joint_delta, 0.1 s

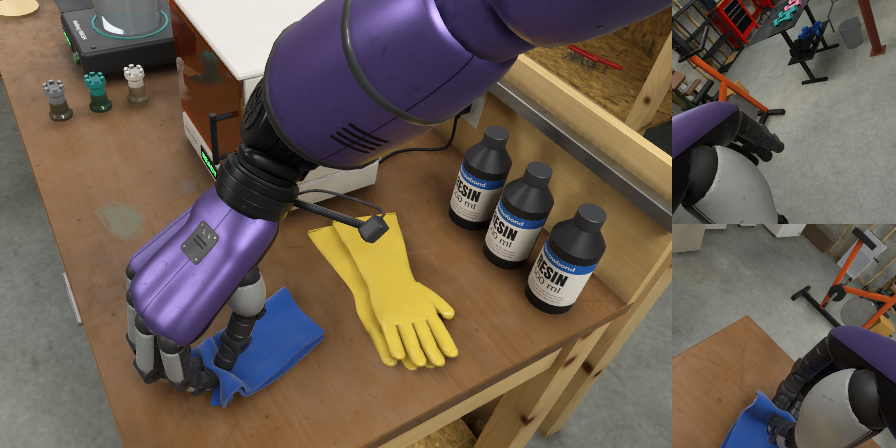R joints -31 141 -26 89 -153 -50 -119, 636 -741 907, -4 -6 -100, 55 83 -7, 5, tips 28 72 212, 36 101 217, 7 104 217, -22 106 213, -48 109 191. L joints 91 15 -75 101 52 -99 78, 768 -15 1038, 0 0 -100, -100 0 0, 168, tips 26 19 216, 37 -182 218, 7 -183 219, -22 -184 213, -49 -181 180. Torso joints 410. Camera 432 -368 1582, 13 -70 -70, -96 -26 8

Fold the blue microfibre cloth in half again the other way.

R499498499498499499499495t500511497i500492498m500497499r500497500l500497500
